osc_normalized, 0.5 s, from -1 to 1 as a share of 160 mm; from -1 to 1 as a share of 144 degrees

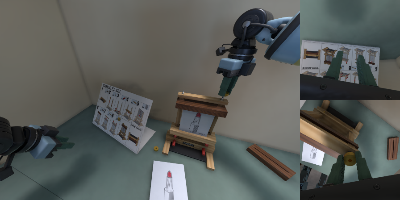R 583 -286 362, 0 0 -100, 42 -91 0, 23. L 492 326 185, 55 -16 -82, 51 84 18, 30. Base. Camera 220 0 545, 86 0 -52, 0 -100 0

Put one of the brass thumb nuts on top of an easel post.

[0.002, 0.005, -0.079, 0.000, 0.000, 0.000, 1.00, 0.000, 0.000, 0.000, 0.000, 0.000, 0.000, 0.46, 0.000, 0.000, 0.000]
